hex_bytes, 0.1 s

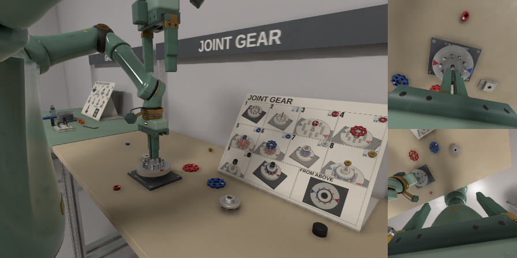R -72 -13 479, 0 100 0, 50 0 -86, 110. L -130 258 689, 0 100 0, -66 0 75, 7. Base. Camera 338, 0 24 97, 100 0 0

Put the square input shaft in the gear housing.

800800800800800800000800800800800800800FFF800800800
